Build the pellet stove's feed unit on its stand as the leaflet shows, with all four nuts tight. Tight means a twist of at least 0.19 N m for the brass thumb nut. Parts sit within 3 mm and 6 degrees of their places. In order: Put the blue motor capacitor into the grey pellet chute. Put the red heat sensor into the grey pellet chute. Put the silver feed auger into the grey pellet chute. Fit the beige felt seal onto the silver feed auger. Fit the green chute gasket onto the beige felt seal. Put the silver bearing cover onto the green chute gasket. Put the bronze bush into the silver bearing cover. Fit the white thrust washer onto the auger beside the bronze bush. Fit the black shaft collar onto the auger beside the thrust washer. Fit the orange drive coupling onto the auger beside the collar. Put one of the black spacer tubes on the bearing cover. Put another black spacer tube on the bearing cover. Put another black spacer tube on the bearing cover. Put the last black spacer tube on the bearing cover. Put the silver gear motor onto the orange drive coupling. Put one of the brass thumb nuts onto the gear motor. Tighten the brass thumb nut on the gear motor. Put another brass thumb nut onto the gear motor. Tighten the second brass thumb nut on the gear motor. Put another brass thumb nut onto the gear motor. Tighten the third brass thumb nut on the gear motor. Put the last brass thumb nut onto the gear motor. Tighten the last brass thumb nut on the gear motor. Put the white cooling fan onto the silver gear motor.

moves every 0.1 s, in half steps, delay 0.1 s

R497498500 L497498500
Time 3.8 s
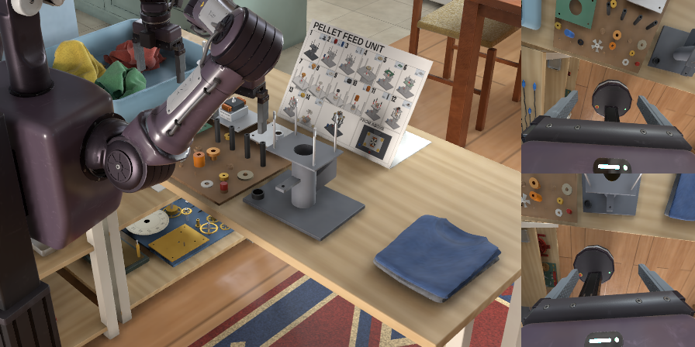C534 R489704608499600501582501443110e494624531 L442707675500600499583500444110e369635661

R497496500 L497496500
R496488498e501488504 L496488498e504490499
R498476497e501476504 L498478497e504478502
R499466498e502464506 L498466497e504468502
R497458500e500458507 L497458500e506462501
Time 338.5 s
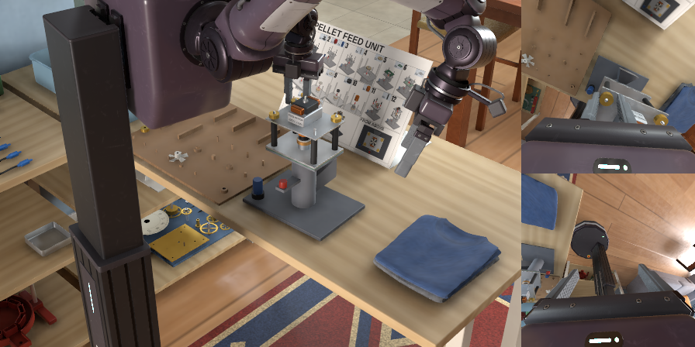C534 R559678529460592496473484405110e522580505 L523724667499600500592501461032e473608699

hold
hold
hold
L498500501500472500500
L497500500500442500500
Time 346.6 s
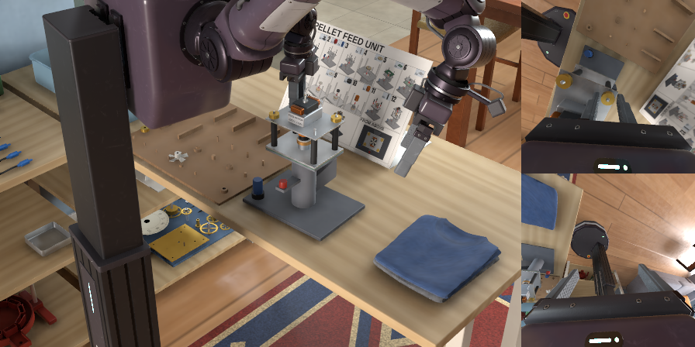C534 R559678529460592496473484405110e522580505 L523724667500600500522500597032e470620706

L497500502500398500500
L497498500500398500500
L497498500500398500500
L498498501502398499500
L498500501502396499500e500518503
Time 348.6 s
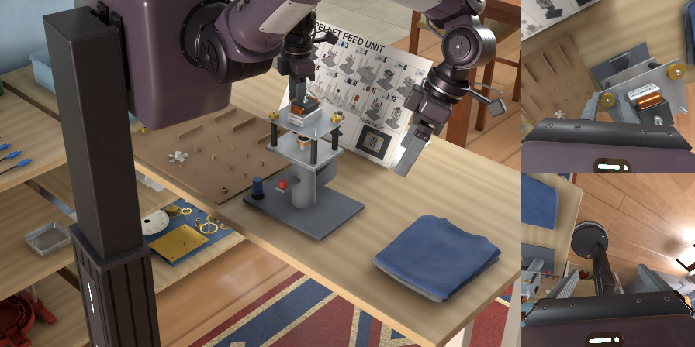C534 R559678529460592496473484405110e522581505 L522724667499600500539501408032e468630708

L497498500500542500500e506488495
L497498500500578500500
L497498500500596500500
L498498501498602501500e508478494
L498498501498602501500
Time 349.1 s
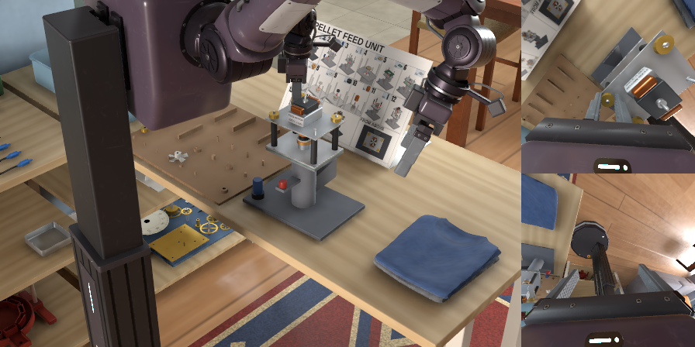C534 R559678529460592496473484405110e522581505 L523724667499600500470500405023e469625707

L498498501500602500500
L498498501499602498500e505478494
L500498503499602498500
L500498503500602500500
L500498503500604500500e510476487
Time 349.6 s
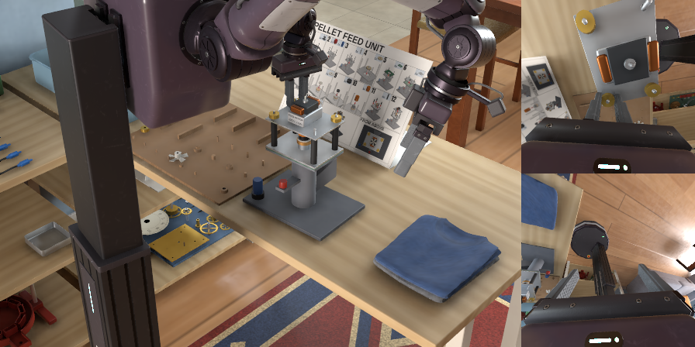C534 R558678529460592496473484405110e523580505 L522724667499600501404499471023e470620706

L500498503500604500500
L500498503500602500500
L501498502500602500500e511474484
L501498502500602500500
L501498502500604500500
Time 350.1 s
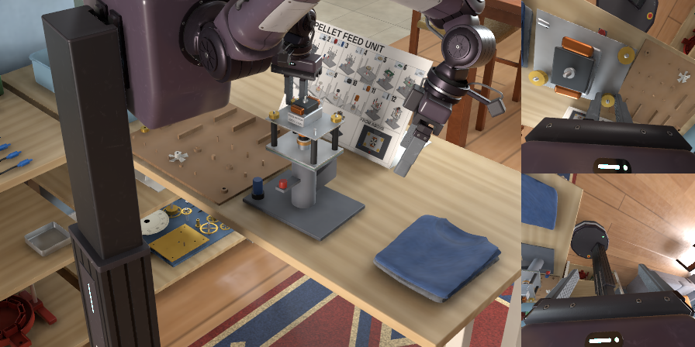C534 R558678529460592496473484405110e522581505 L522724667500600501422499563023e472613702

L501498502500604500500e505490494
L503498500499602498500
L503498500499602498500e502502499
L503498500499602498500
L502498499497602500500e501506502
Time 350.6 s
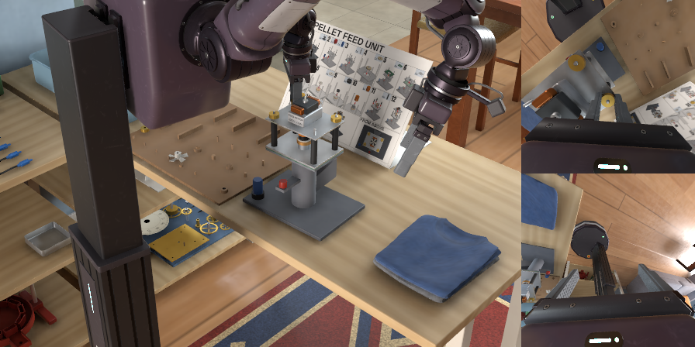C534 R558678529460592496473484405110e522581505 L522724667500600501508499600023e473611701

L502498499497604500500
L502498499497604500500e502502499
L502496499497602500500e502502499
L500496497497602500500e500508503
L500498497497604500500
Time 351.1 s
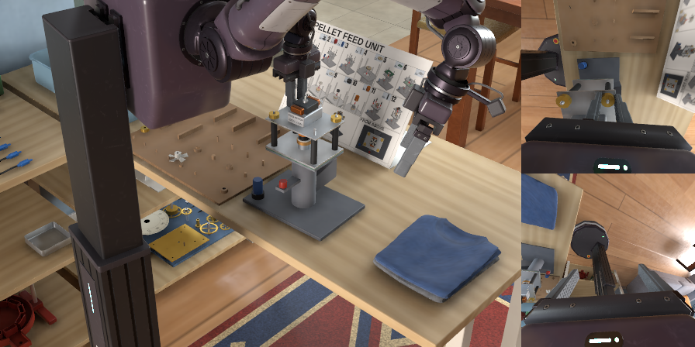C534 R559678529460592496473484405110e522580505 L522724667499600500587501548023e472611701

L500498497497602500500e502502499
L500498497500600500515e503504500
L499498498500588500509
L499496498498568501500
L499496498498538501500
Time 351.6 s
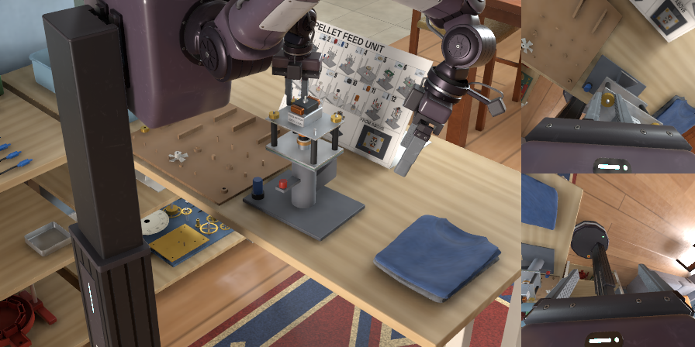C534 R559678529460592496473484405110e522580505 L522724667499600500594501466038e473610700

L497498500
L496500501500502500500
hold
hold
hold
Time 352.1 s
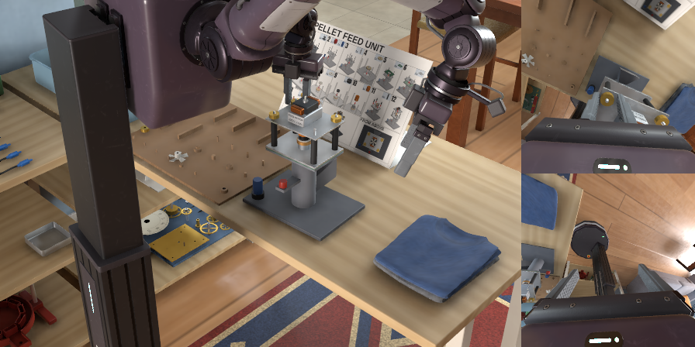C534 R559678529460592496473484405110e522580505 L522724667499600500592501461032e473609700

hold
L497500500499472498500
L497498500499442498500
L497498502500420500500
L497500502500406500500
L496500501502398499500
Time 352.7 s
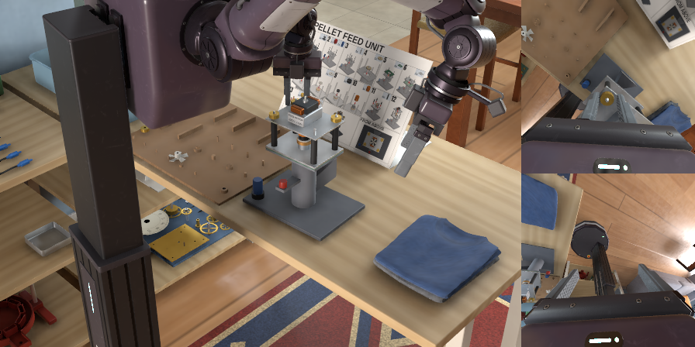C534 R559678529460592496473484405110e522580505 L522724667499600499600501507032e471614703

L497500500502396499500
L497500500500398500500e499522506
L498498501500398500500
L497498500500398500500
L496500501502398499500
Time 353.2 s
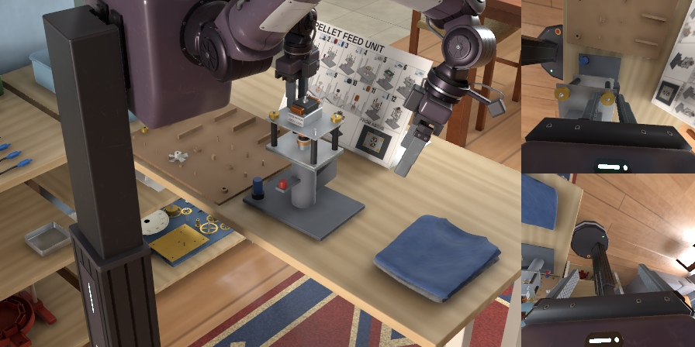C534 R559678529460592496473484405110e522580505 L523724667500600500550500587032e470620706

L496500501502396499500
L497500500500396500500e501520502
L498498501500398500500
L497498500500398500500
L496500501502396499500e503508498
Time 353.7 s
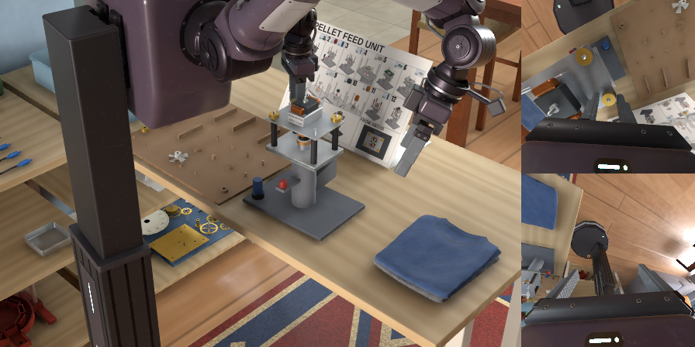C534 R559678529460592496473484405110e522580505 L523724667500600500456500590032e468626708

L497500502502398499500e505496496
L498498501500398500500
L497498500500398500500e505498496
L496500501500398500500
L497498500502398499500e503500498
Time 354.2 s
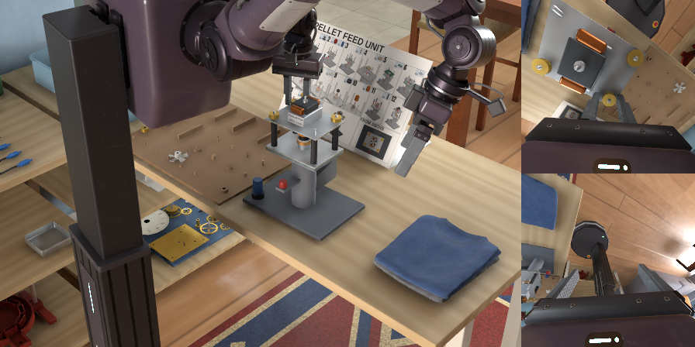C534 R559678529460592496473484405110e522581505 L523724667500600501401499514032e468626708

L496500501500396500500e505494496
L496498501500396500500
L498498501500398500500e503508498
L497500502500398500500e503498498
L498498501502398499500
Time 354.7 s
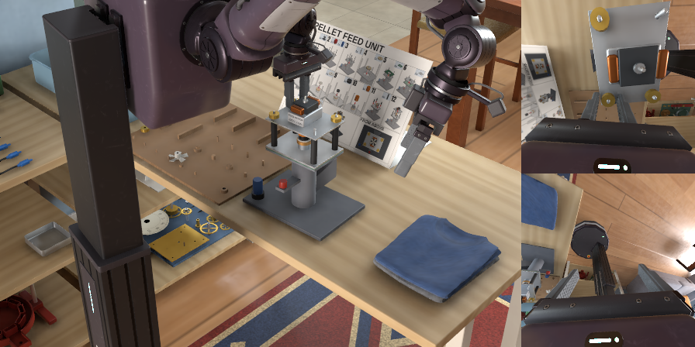C534 R559678529460592496473484405110e522581505 L523724667499600501433500426032e468626708

L497498500500398500500e505500496
L496500501500396500500e503494498
L496498501500400500500
L496500501500414500500
L496500501500436500478
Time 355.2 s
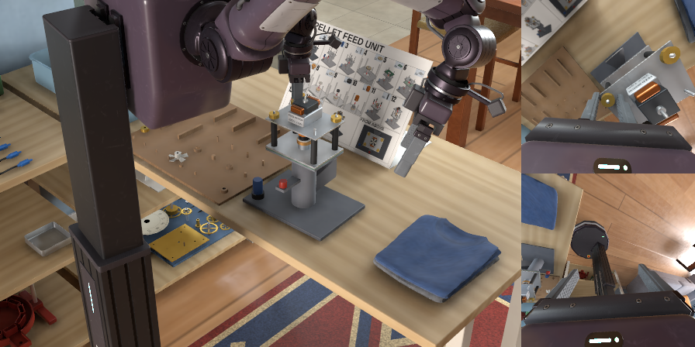C534 R559678529460592496473484405110e522580505 L522724667499600500522500402032e468628708

L497498500500490500500e506498495
L497498500500546500500e508484494
L497498500500582500500
L497500500500602500500
L497500500500608500500e510476490
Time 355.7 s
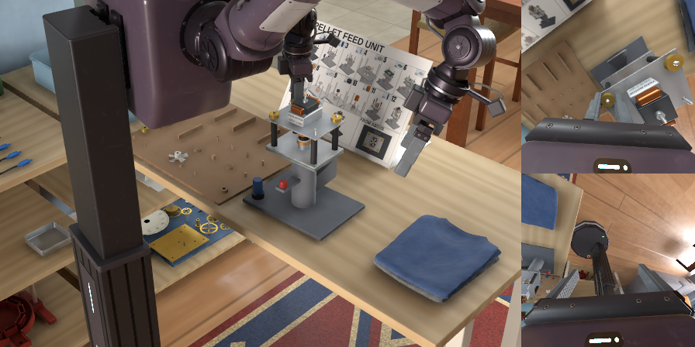C534 R559678529460592496473484405110e522580505 L523724667499600501497500400023e469625707

L497500500498608501500
L498500501498610501500
L498500501498610501500e510478490
L498500501499608498500
L500500503499608498500
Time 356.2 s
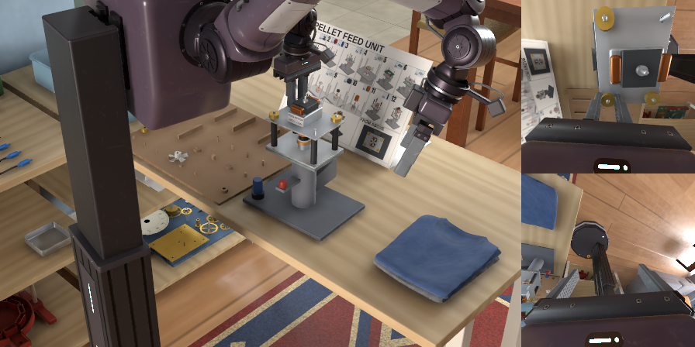C534 R559678529460592496473484405110e522580505 L523724667499600501412499452023e470619705

L500500503500610500500e509476488
L500500503500610500500
L500498503500608500500e511468482
L501498502500608500500
L501498502500608500500e505492494
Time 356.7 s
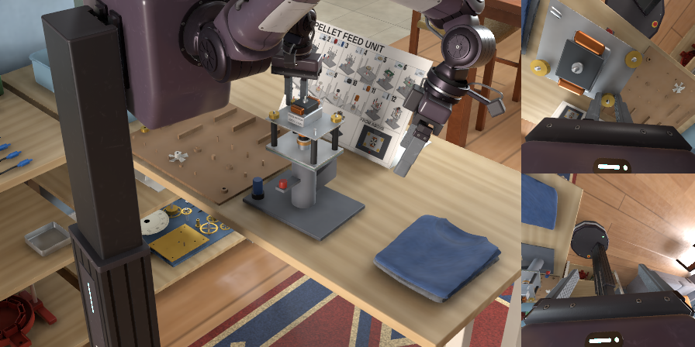C534 R558678529460592496473484405110e522581505 L522724667499600501414499551023e472611701

L501498502499610498500
L503498500499610498500e503500498
L503498500499608498500
L503498500499608498500e501504502
L500498500500610500500
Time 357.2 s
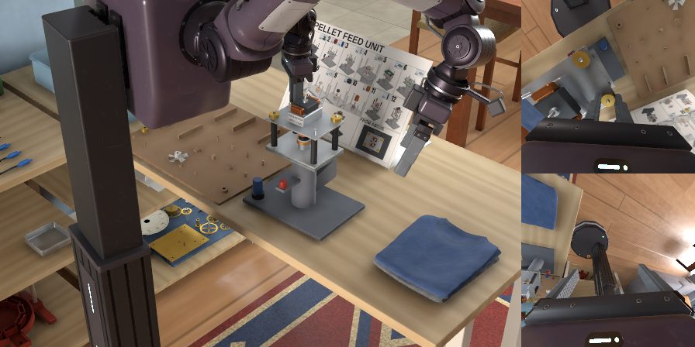C534 R559678529460592496473484405110e522580505 L523724667500600500500500600023e473611701

L496498501500610500500e500506503
L498498501499612498500
L496498501498612501500e502502499
L496500501498608501500e503502498
L500500503500594500500e501506502
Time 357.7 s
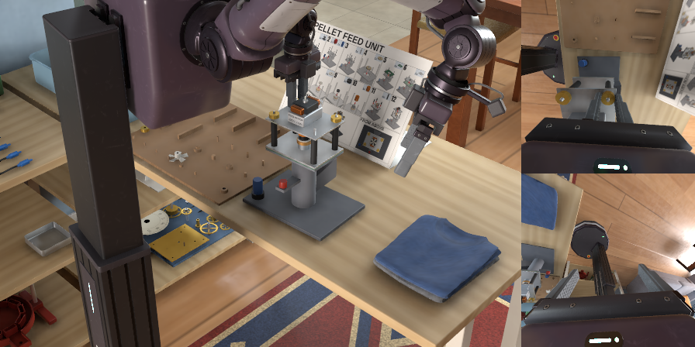C534 R558678529460592496473484405110e522581505 L522724667499600500586501551024e472611701

L500500503500574500500
L501500502500542500500
hold
hold
L500500503499518498500
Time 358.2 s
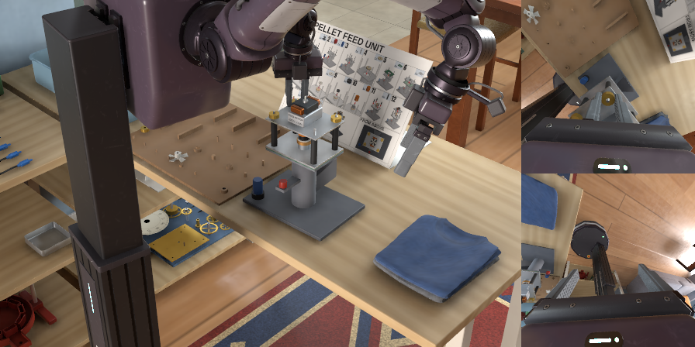C534 R559678529460592496473484405110e522580505 L522724667499600500600501509023e473611701

L500500503499534498500
L498500501500538500500
L498500501500536500500
L500498503500524500500
hold
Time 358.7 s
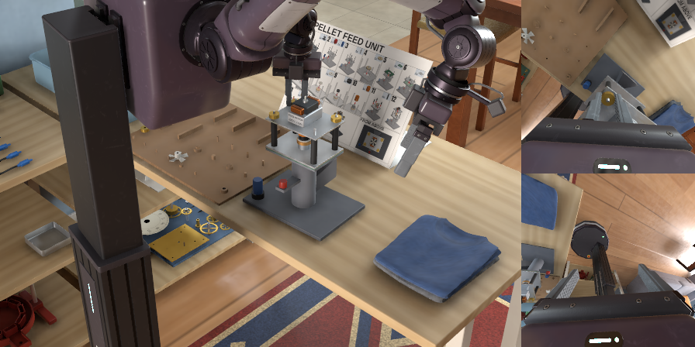C534 R559678529460592496473484405110e522581505 L522724667499600499598501481023e473609700

hold
hold
L500498500500518497500
L500498500500534497500
L500498500500526500500
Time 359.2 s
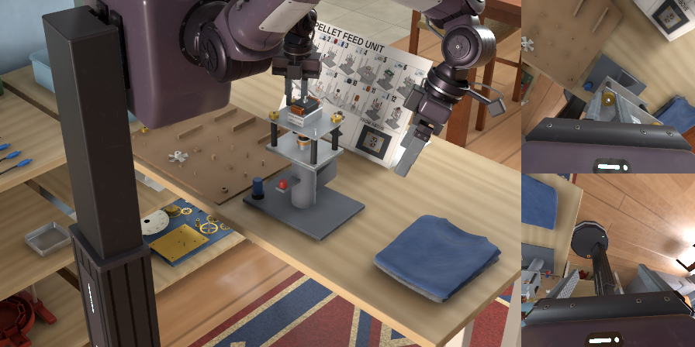C534 R559678529460592496473484405110e522580505 L522724667499600500596501471024e473608699

hold
hold
L500498500499518498500
L501498502499532498500
L501498502500522500500
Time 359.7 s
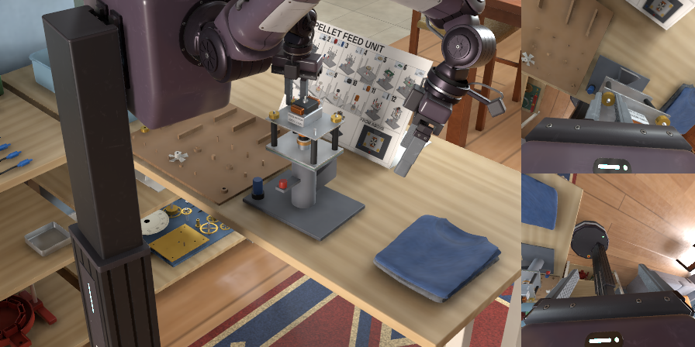C534 R559678529460592496473484405110e522580505 L522724667499600499589501455023e474607698

hold
hold
L498500501500500500500
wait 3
L498500501500500500515
L498500501500500500510
hold
hold
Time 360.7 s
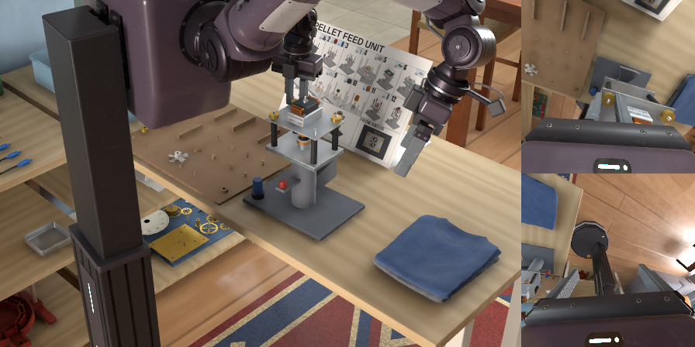C534 R559678529460592496473484405110e522580505 L522724667498600500587502450023e474607698

hold
hold
L494498499
hold
hold
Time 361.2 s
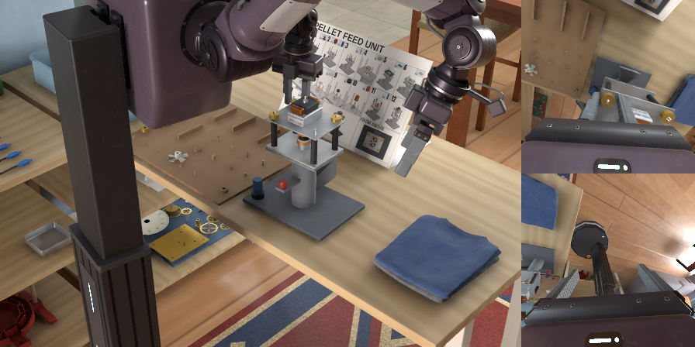C534 R559678529460592496473484405110e522580505 L522724667498600500587502450033e474607698

hold
hold
L500478500500498497500
L500458503500492497500
L493462510500474500500
L484478519500456500500
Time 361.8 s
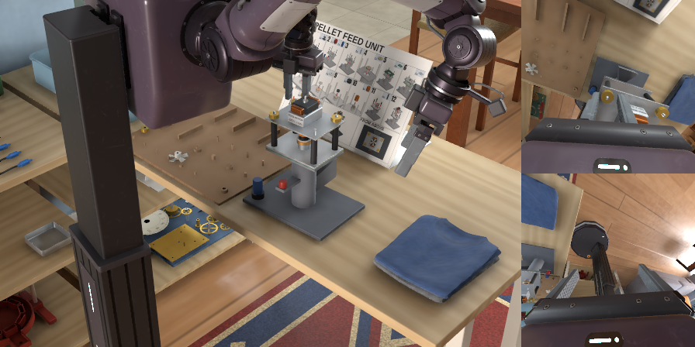C534 R559678529460592496473484405110e522580505 L522719668499600500589501455033e471604699

L478496531500440500500e468526534
L473512537500430500505e464542542
L469524538500424500500e467542537
L469528535500422500500e473536527
L471534529500422500500e477534522
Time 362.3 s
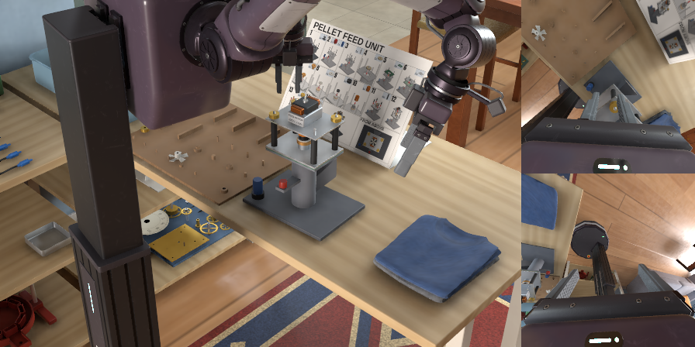C534 R559678529460592496473484405110e522580505 L516721676499600499599501516033e461612709

L473538525500422500500e475536521
L473540520502424499500e469552525
L473540517502424499500
L471542519500422500500
L472542516499422498500
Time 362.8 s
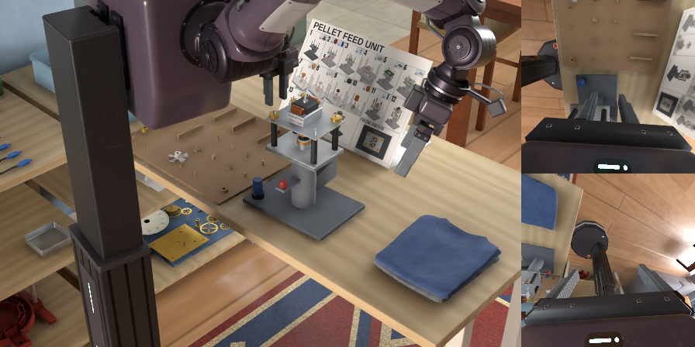C534 R559678529460592496473484405110e522581505 L509732682500600499562501578038e454624714

L473540510500426500500
L470536507500430500500
L470528507502438499500
L473520507502452499500
L484510505500474500500
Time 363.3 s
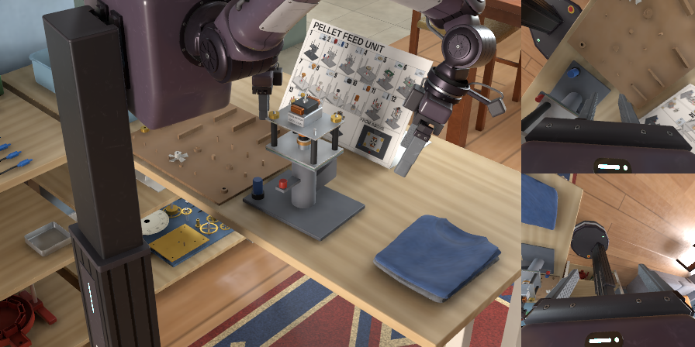C534 R559678529460592496473484405110e522581505 L502742685501600500502500600038e447632717

hold
L498498501500498500500
hold
hold
B499499501
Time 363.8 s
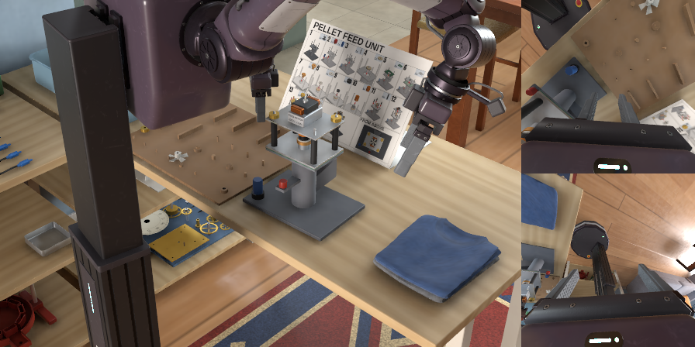C534 R559678529460592496473484405110e522581505 L501743685501600500494501600038e446633717

B492495504
B480488511
B468479518
B460474522
B457472523
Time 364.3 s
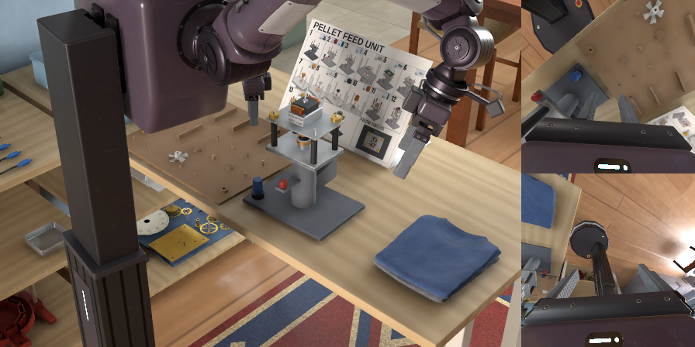C534 R556677524460592494477484404110e519581495 L492743678500600499490501599038e433633703

B461475521
B470481517
B484489510
hold
hold
